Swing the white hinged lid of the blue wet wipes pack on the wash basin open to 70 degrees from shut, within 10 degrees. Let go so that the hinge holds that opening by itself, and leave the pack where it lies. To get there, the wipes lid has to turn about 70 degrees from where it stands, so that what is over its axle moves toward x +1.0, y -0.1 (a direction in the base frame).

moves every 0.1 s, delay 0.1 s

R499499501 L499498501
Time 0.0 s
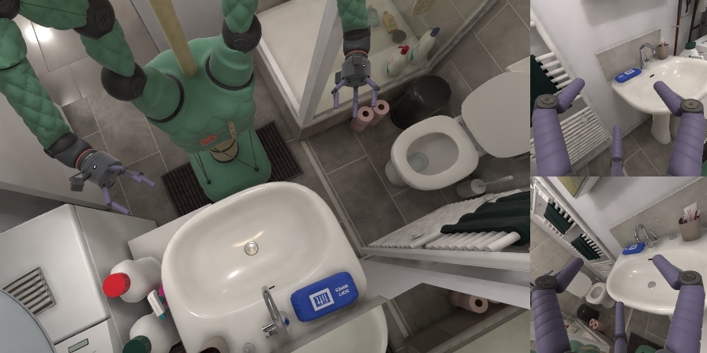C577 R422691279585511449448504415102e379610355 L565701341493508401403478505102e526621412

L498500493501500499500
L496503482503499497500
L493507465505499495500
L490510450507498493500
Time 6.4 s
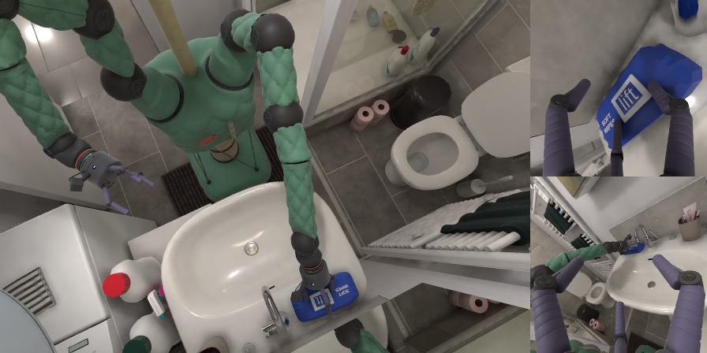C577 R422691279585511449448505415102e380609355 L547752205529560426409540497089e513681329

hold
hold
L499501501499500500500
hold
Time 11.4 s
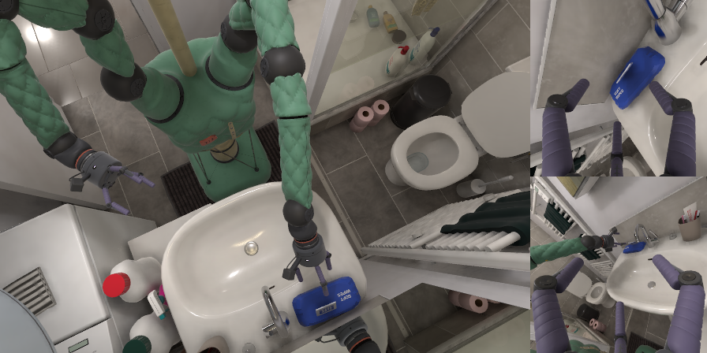C577 R422691279585511449448504415102e380609355 L540727222529560426408540497092e511657347

L513538470
L515542466499501500460
L515541466499501500465
L513533470
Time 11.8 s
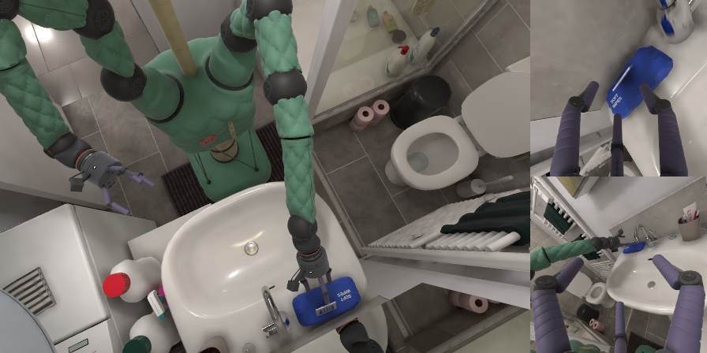C577 R422691279585511449448505415102e380609355 L544739212528561426408540497052e514669335

L510523474
L508511480
L507503485
L505497490
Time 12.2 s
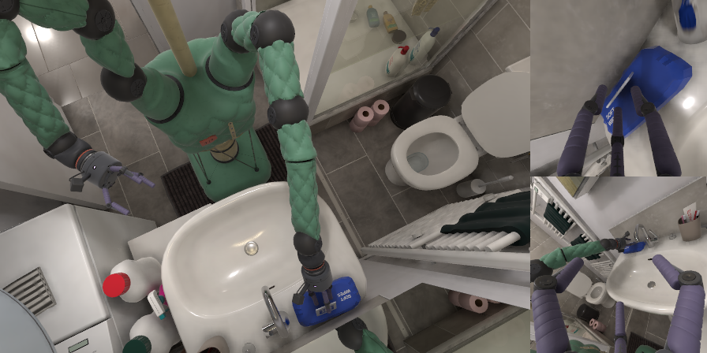C577 R422691279585511449448505415102e380609355 L547747203528561426408539498042e515676327

L504494493
L503493495
L502493495
hold
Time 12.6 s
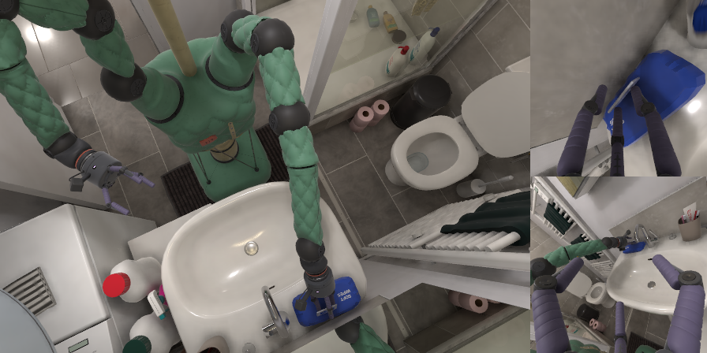C577 R422691279585511449448505415102e380609355 L549746200528560425408540498042e516675325

hold
hold
hold
L498495507
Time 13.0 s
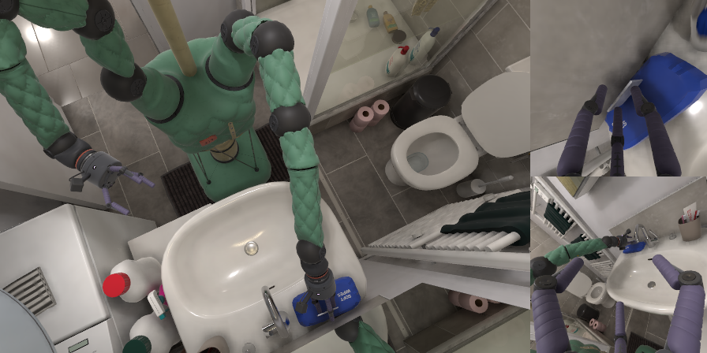C577 R422691279585511449448505415102e380609355 L549746199528560425408540498042e516675324

L496491514500500500540
L491483526500500500540
L487474537500500500540
L484467545500500500540
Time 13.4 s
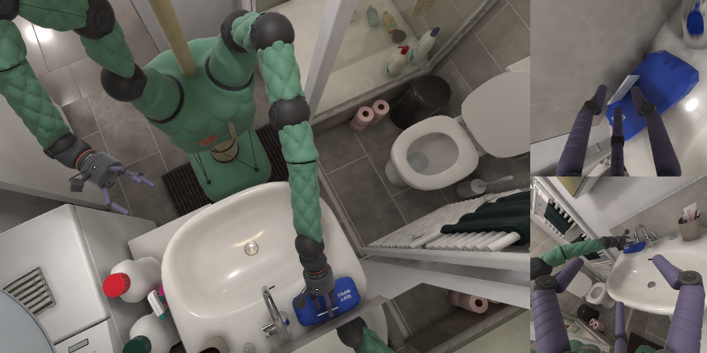C577 R422691279585511449448505414102e380609355 L546742206528560425408540498047e515670331

L482464549500500500540e495458543
L483466547500500500540
L485471541
L490481528
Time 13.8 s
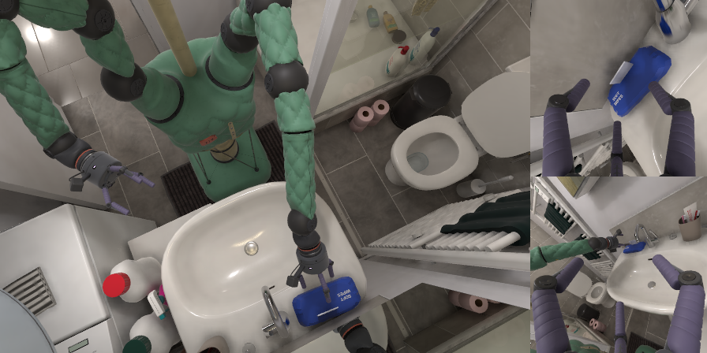C577 R422691279585511449448505414102e380610355 L541731221528560425408540497102e513658345

L494490515
hold
hold
hold
